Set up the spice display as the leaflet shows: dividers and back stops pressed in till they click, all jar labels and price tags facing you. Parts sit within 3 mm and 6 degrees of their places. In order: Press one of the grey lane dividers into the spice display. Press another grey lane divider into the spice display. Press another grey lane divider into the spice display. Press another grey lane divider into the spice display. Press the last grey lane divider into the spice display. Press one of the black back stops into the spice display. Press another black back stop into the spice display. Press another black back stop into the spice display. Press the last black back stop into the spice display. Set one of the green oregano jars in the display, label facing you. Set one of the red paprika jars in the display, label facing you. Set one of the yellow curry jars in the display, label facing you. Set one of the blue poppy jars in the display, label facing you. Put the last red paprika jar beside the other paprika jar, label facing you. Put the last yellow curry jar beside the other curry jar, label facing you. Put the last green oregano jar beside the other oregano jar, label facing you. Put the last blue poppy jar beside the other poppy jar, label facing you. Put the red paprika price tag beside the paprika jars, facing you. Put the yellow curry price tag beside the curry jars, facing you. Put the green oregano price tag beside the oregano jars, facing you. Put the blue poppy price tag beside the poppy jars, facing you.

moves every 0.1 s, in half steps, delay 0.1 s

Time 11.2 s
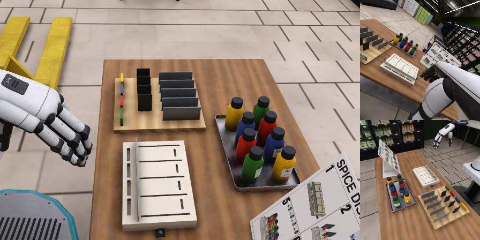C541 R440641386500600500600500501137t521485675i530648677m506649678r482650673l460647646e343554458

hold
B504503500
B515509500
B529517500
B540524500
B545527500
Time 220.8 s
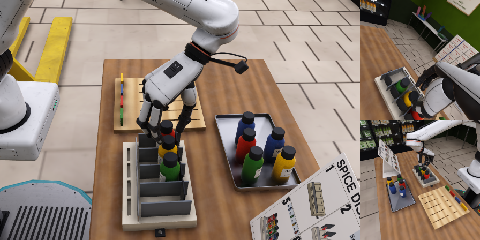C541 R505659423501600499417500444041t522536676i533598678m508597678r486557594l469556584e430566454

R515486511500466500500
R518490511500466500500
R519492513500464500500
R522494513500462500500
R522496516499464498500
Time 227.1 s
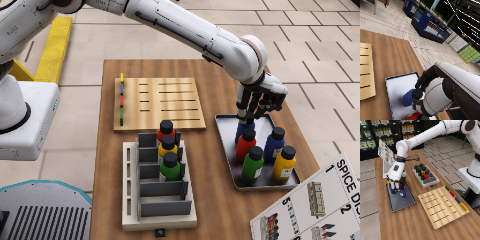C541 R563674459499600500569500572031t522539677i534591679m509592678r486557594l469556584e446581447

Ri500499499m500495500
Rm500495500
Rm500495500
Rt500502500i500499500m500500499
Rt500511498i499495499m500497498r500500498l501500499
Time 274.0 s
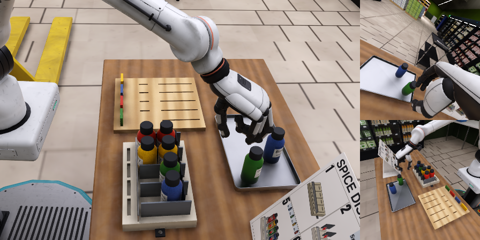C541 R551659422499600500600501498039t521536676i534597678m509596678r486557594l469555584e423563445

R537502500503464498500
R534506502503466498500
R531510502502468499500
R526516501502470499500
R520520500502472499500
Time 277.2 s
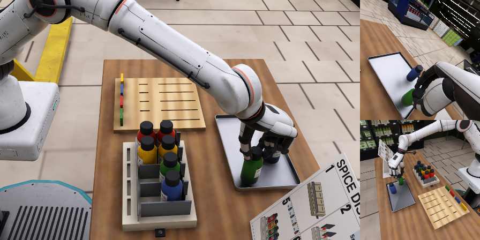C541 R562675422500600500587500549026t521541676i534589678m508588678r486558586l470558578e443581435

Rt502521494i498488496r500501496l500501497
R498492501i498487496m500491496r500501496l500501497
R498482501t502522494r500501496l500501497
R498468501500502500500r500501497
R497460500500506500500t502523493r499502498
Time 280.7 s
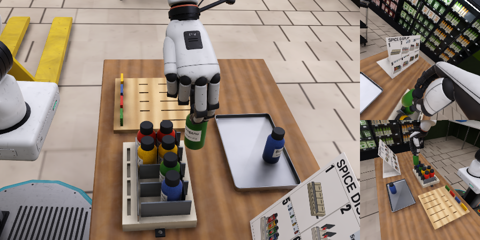C541 R517633411502600501515500401025t521542676i534589678m508587677r485561579l469559572e404555455

R454498492500538503500
R452500493501536504500
R454500492501536504500
R453500490501538504500
R456498490501536504500
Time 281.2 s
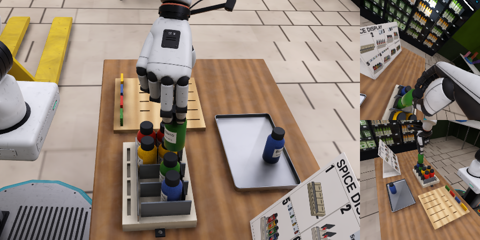C541 R505633409502600500480500402025t521542676i534589678m508587677r485561579l469559572e403554455

R454500492501536502500
R454500492501536502500
R457502492501534504500
R462510493501532504500
R465524493502528503500
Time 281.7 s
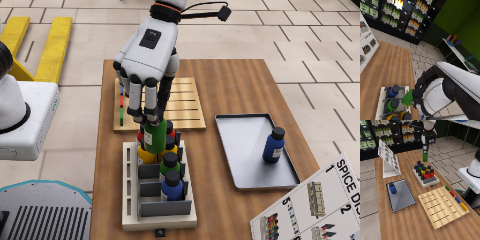C541 R494633406502600499450501414025t521542676i534589678m508587677r485561579l469559572e404555454

R471538494501520502500
R485548496500510503500
R494548499
R497546500
R497538500i497484495m500491497
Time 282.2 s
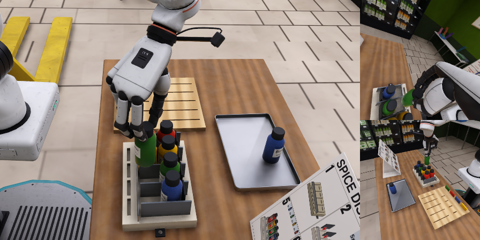C541 R490645406501600500442500419025t521542676i534589678m508587677r485561579l469559572e406555453

R496532501
R497524502
R497518500
R497510500
hold
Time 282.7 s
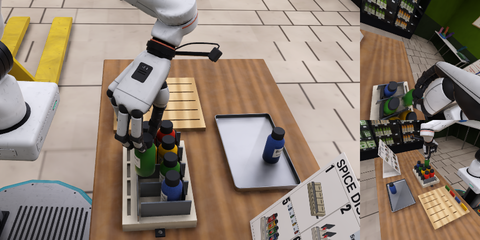C541 R490652406501600500442500419025t521542676i533589678m508587678r485561579l469559572e408556453

hold
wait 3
R500504500
R503510500499500498500
R503516500499502498500
R501518502
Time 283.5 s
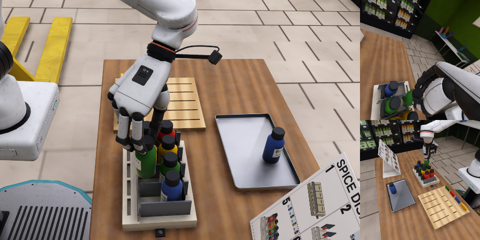C541 R491655406501600499441500419025t521542676i533589678m508587678r485561579l469559572e409556453

R504520502499500498500
R506524501
R503526500
R500526500
R500524500
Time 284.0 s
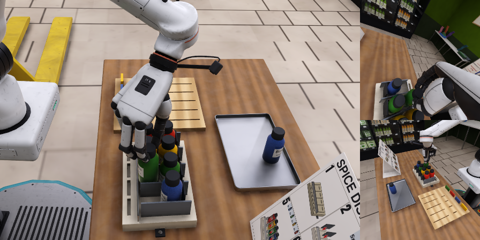C541 R492662406502600498441500419025t521542676i533589678m508587678r485561579l469559572e412557453

R500522500
R498520501
R497518500
R497514500
R497510500
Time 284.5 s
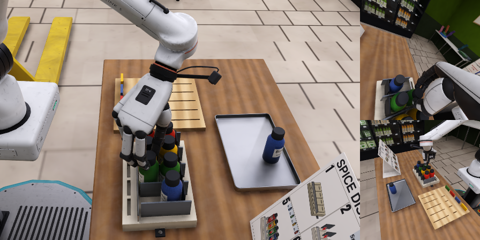C541 R492668406502600499441500419025t521542676i533589678m508587678r485561579l469559572e415558452

R498508501
R498504501
R497502500
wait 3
Rt502526492
hold
hold
Rt501513497i499492498m500496499
Rt501500500i500499500m500499500
Rt500499500i500501500m500501500
Rt500499500i500502500m500502500
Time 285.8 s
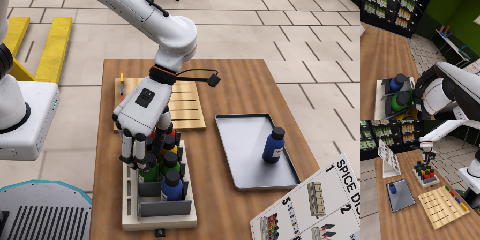C541 R492669406502600498441500419028t522540677i534590679m508588678r485561579l469559572e415559452

Rt500499500i500502500m500503500
Rt500498500i500503500m500503500
Rt500494500i499507500m500507500r500498505l501498505
Rt500495500i500505499
Rt500498500m501505500r501496506l501497508
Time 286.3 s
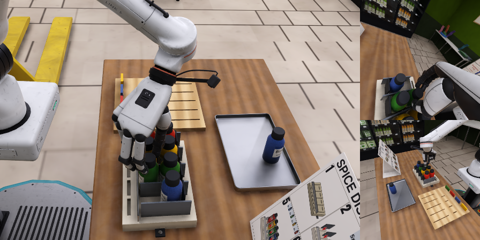C541 R492669406502600499441500419040t521535677i533597678m508595678r485559583l469558576e415559452

Rt500501500r500498507l500499505
Rt500502500r500499506l500500504
Rr500501505l501500502
Rr500500503l501500502
Rr500500503l500500502
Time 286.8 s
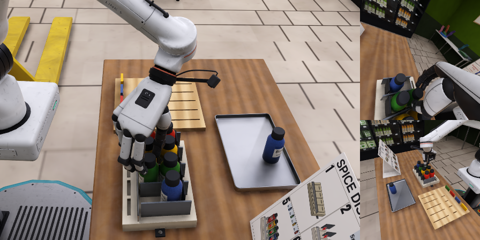C541 R492669406502600499441500419040t521536677i534597678m509597678r486557592l470556582e415559452

Rl500500502
R500492500
R500482500l501499501
R499470498500498500500
R497462500500494500500
R501460502500488500500
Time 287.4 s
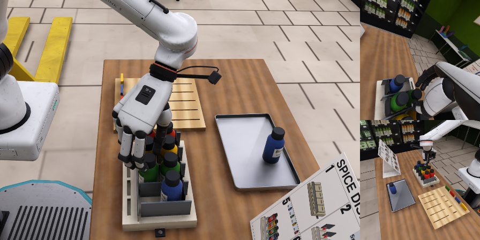C541 R492664406502600499442500418040t521536677i534597678m509597678r486557594l470555584e412558453

R510464507500480500500
R523472511500474500500
R533482515500470500500
R545490517500468500500
R550496520500466500500
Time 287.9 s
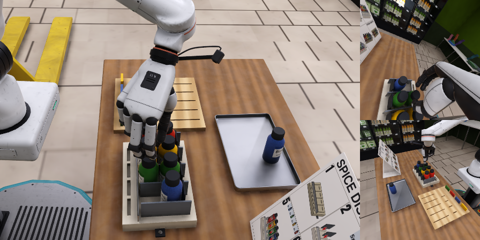C541 R498657409502600499462500408040t521536677i534597678m509597678r486557594l470555584e410556454

R553500521502462499500
R551500522502462499500
R551500522500462497500
R551500522500462497500
R553500521500462497500
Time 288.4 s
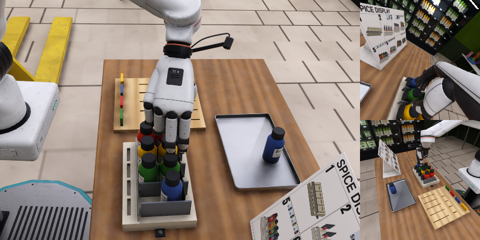C541 R513657415501600500496500400040t521536677i534597678m509597678r486557594l470555584e412557456

R551500522500464497500
R551500522500464497500
R554500523500462497500
R554500523502462499500
R553498521500462497500
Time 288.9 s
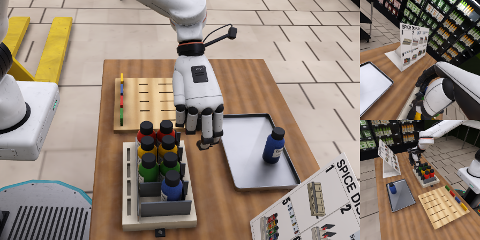C541 R528658421500600500531500405040t521536677i534597678m509597678r486557594l470555584e416559456

R553498521500462497500
R553500521500464497500
R553500521500462497500
R550500520502462496500
R550500520502464496500
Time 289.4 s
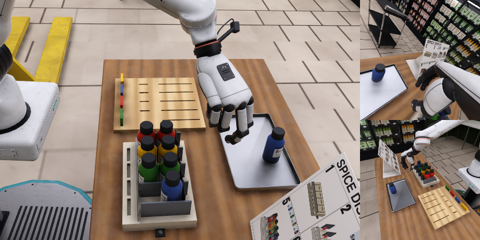C541 R542658427499600500562500422040t521536677i534597678m509597678r486557594l470555584e421561455

R551500522500464497500
R554500523502462499500
R553500521503462498500
R551500519502464496500
R551500519502464496500
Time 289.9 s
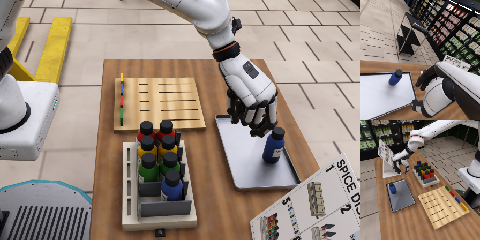C541 R558659434499600500587501451040t521536677i534597678m509597678r486557594l470555584e428565454

R551500519500462497500
R553500521500462497500
R553500521503464498500
R549500519503466498500
R543504515502468496500
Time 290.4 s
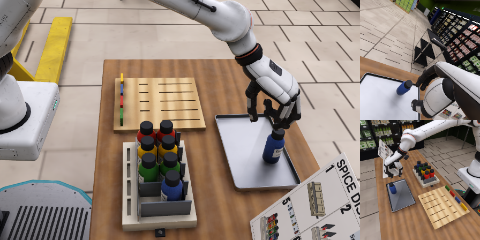C541 R571659439498600499598501480040t521536677i534597678m509597678r486557594l470555584e439573451

R538510514502470496500
R531518512503474498500
R524528509503476498500
R515534507503482498500
R507538502502492499500
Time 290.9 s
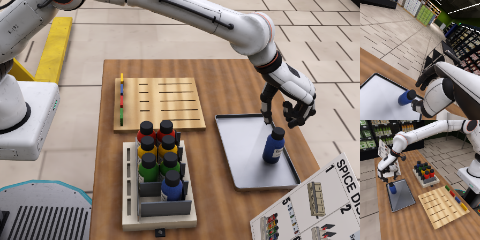C541 R581665443499600499600501507040t521536677i534597678m509597678r486557594l470555584e447582449

R500538500502496499500
R497534500
R498526497
R499520498
R497512500
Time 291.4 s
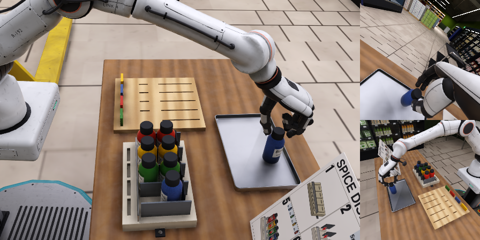C541 R581674443500600500600500509040t521536677i534597678m509597678r486557594l470555584e449584448

R498504501
R498498501
hold
R497498500
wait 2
Rt500505500i500496500m500495500
hold
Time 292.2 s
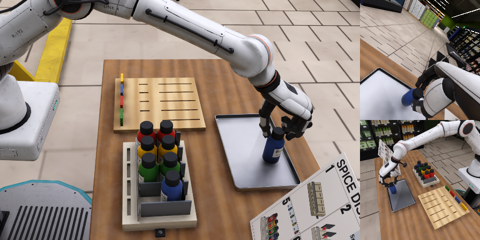C541 R581675443500600500600500509038t521537677i534596678m509596678r486557594l470555584e449584448

Ri500496500m500495500
Rt500504500i500496500m500495500
Rt500504500i500496500m500495500
Rt500499500i500496500m500500499
Rt500506498i500499499m500497498
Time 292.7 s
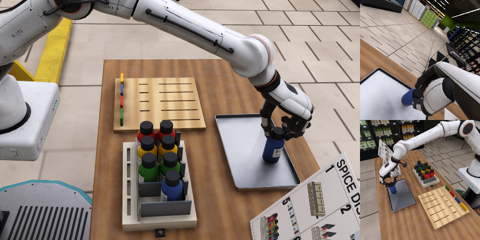C541 R581675443500600500600500509029t521540677i534591678m509591678r486557594l470555584e449584448

Rt501516495i499495498m499493497r500501496l500501497
Rt502521494i499493498m499491497r500500496l501500496
Rt501518495r500500496l501501496
Ri498492498r500500496l501501496
Rr500500496
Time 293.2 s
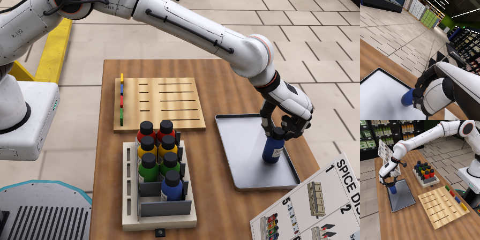C541 R581675443500600500600500509026t522543676i534591678m508590677r486557589l470557580e449584448

Rr500501496l500501497
Rr500501496l500501497
hold
R499492498r500501496l500501497
R499482498
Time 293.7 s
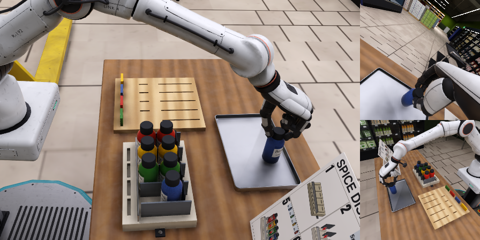C541 R581675443500600500600500509026t522543676i533591678m508590677r486558583l470558575e449584448

R497468500500502500500i499491497r499501497l500501497
R498458501500506500500
R498452501500512500500t501518495m500491497r499502498
R500450500500518500500t501521494i499490497m500490496
R497446500500524500500t501524493i498488497m500489496r500502499
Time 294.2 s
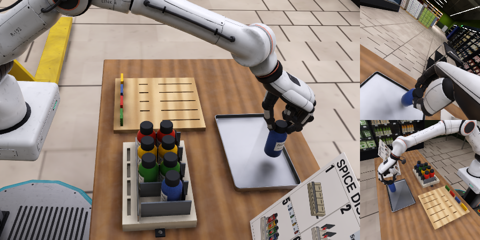C541 R581666443500600500600500502026t522543676i533591677m508590677r485560580l469559572e447581450

R493446498500528500500t502525492m500488495
R481446491497532500500
R469450481497536500500
R457458475498536501500
R447468469498536501500
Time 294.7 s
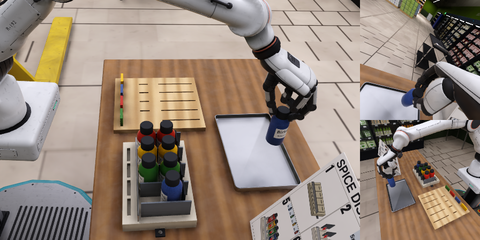C541 R577652440501600501596499473025t521544676i533591678m509590677r486561579l469559572e439574453

R444474467498538501500
R442476465498536501500
R444476467498536504500
R442476468498536504500
R442474468498538504500
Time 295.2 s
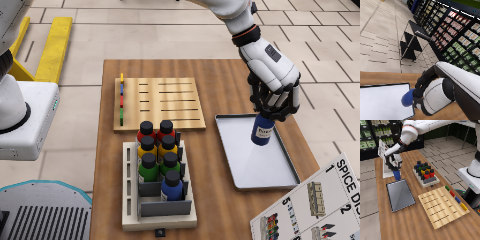C541 R563646431501600501581499442025t521544676i533591678m509590677r486561579l469559572e428565454

R444474467500538503500
R442476465500538503500
R442478465498536504500
R444478467498536504500
R442476465498538504500
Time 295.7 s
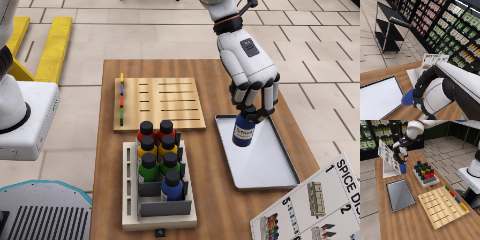C541 R548639422502600501556500417025t521544676i533591678m509590677r486561579l469559572e420561455

R444478467498536504500
R444480467500536503500
R441484467500538503500
R439486468500538503500
R439490468498536504500
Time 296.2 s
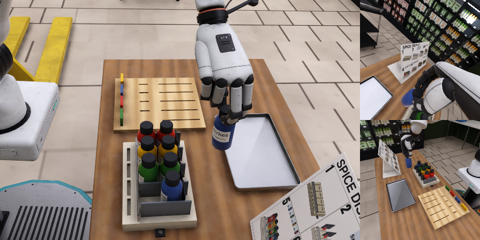C541 R533634413502600500524500403025t521544676i533591678m509590677r486561579l469559572e415559454

R438494466499536506500
R439496468501538504500t501524493i498487496m500488496
R436498467500538503500
R437500469500536503500
R436500467500538503500
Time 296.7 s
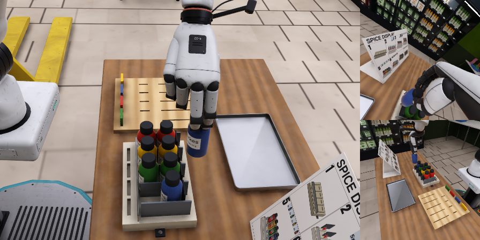C541 R517633404502600499490499400025t521544676i533591678m509590678r486561579l469559572e412557453

R436498467500538503500
R437498469501536504500
R440500469501536504500
R443500473501534504500
R447508475500532503500
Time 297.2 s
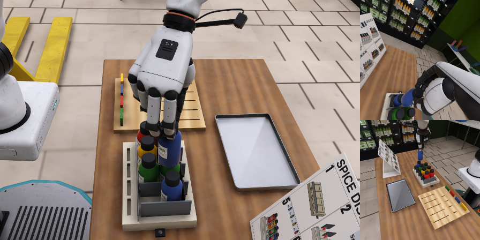C541 R501632395501600499457500410025t521544676i533591678m509590678r486561579l469559572e409557451

R453522477500528503500
R464538484500520503500
R480550493501510502500
R492550499
R497546500
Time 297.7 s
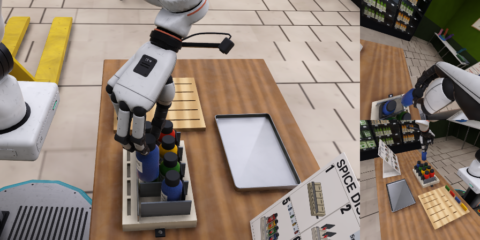C541 R492641391501600499441500419025t521544676i533591678m509590678r486561579l469559572e410557450

R497540500
R497532500
R497524500
R497518502
R498512501500500500500
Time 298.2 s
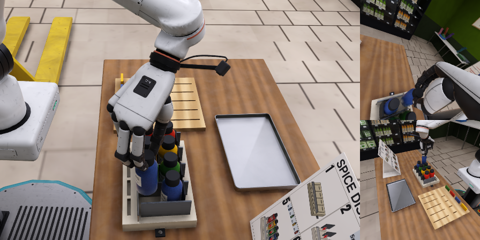C541 R492651391500600499441499419025t521544676i533591678m509590678r486561579l469559572e412558449

hold
hold
hold
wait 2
R498504501
R501510502500498503500
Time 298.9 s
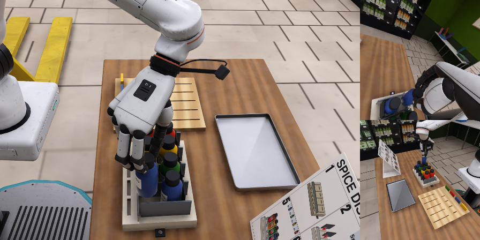C541 R492652391500600499441499419025t521544676i533591678m509590678r486561579l469559572e413558449

R504514502
R504516502
R504520502
R506524501
R503526500
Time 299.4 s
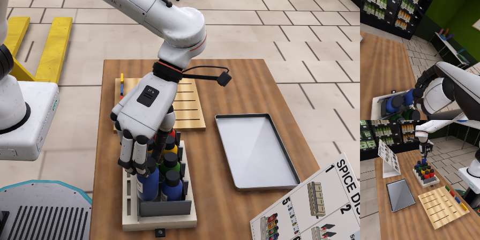C541 R493658392498600499442498419025t521544676i533591678m509590678r486561579l469559572e416559448

R500526500
R500524500
R498522501
R497518500
R497516500
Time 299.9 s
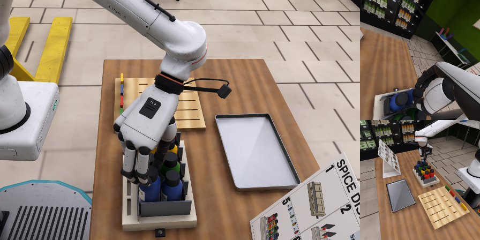C541 R494665392498600499442498419025t521544676i533591678m509590678r486561579l469559572e419561448

R497514500
R497510500
R497506500
R498504501
hold
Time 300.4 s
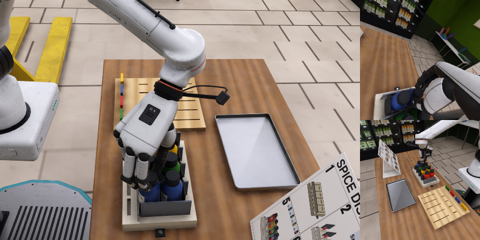C541 R494668391499600499442498419025t521544676i533591678m509590678r486561579l469559572e420561447

R498500501
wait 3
Rt501512497i499493498m500494498
Rt499500500i500499500m500499500
Rt500499500i500501500m500501500
Rt500499500i500502500m500502500
Rt500499500i500502500m500502500
Rt500498500i500503500m500503500
Rt500494500i500505500m500506500r500498505l501498505
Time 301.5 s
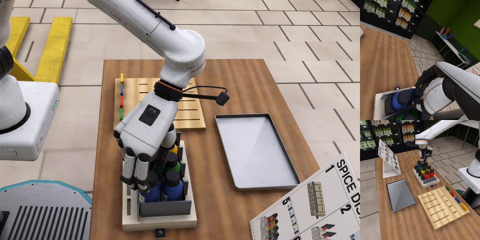C541 R494669392499600499442498419032t521541676i534594678m509593678r486561579l469559572e420561447

Rt500495500l500498504
Ri500501500m500503500r500496506l501497508
Rr500498507l500499505
Rm500499500r500499506
Rr500500506l500500502
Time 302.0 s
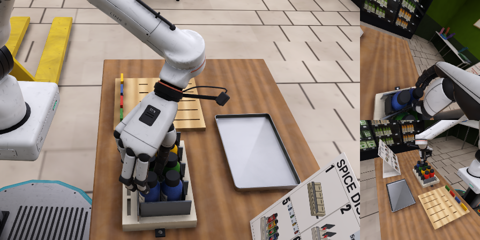C541 R494669392499600499442498419040t521536676i534597678m509598678r486557589l469556580e420561447

Rr500500503l501500502
Rr500500503l501500502
Rl501500502
R497494500l500500502
R497486500l500499502
R497476500
